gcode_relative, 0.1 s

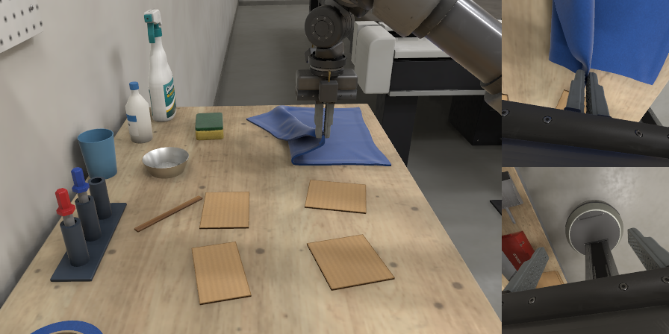R 380 1 183, 0 0 -100, 0 -100 0, 110. L 399 559 74, 0 1 -100, 0 -100 -1, 5. Camera -437 686 445, 88 2 -47, 1 -100 -2

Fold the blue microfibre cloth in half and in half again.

T2 G91 G1 X-0.9 Y-16.2 Z-6.4 A0.0 B0.0 C0.0 S7.0
